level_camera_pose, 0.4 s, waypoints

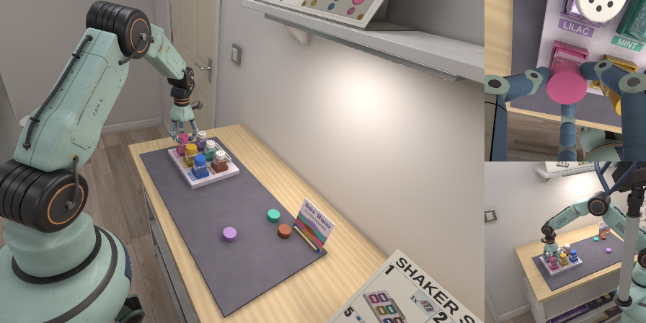R -185 579 907, 0 100 -1, 32 -1 -95, 35, tips 0 -25 146, 26 10 146, -18 15 145. Base. Camera 685, 6 60 80, 99 -10 0
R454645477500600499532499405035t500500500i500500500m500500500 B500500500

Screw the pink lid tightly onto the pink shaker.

R454645477500600500536500407023t500499500i500502500m498499500
